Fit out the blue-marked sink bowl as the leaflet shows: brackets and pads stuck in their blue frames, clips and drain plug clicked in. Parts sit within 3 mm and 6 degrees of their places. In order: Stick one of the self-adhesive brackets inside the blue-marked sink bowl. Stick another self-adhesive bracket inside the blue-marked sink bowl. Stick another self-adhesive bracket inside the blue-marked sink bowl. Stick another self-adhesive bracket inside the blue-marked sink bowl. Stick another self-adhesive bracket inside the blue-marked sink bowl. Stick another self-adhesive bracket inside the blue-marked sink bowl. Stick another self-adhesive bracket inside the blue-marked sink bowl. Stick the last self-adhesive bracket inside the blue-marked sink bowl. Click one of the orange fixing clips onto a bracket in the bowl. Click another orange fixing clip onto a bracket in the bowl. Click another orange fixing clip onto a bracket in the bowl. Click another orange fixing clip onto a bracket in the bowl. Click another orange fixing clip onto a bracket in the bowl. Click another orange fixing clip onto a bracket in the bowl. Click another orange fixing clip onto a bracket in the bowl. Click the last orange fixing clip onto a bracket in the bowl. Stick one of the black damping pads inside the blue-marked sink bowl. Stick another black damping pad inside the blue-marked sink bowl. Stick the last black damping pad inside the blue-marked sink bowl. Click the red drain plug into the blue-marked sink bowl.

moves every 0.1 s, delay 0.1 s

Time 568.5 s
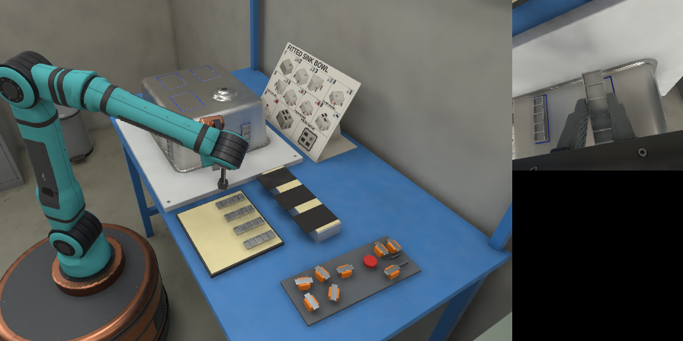C539 R465680492469561573408501460025

R485507530509488505500
R484506529506492504500
R486503522503496502500
R490501515
R495499507
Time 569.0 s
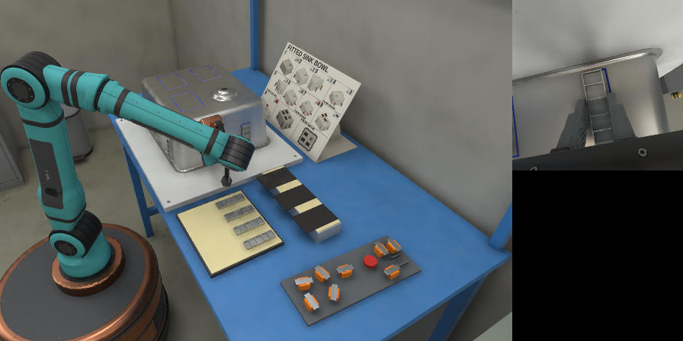C539 R459683503457553574413500450025

hold
hold
hold
R497500501500500500506
R495501503
R494500504
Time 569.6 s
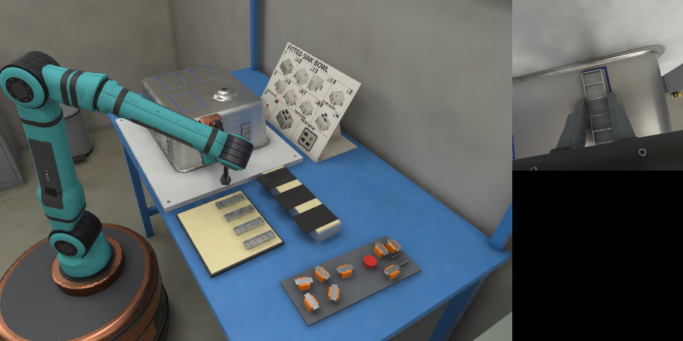C539 R459683504457553574413500450025

R495499505
R497499504
R497500504
hold
hold
